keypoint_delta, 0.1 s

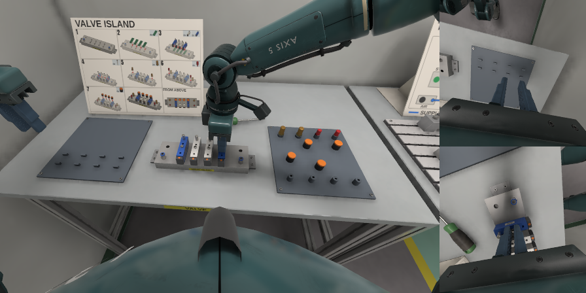R 7 362 330, 0 100 0, -14 0 -99, 8. L -410 272 307, 0 100 0, -100 0 7, 24. Base. Head 0 48. Camera 427, 0 74 67, 100 0 0

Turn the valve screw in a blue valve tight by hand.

R500500500499500493501500507 L500500500 B500500500
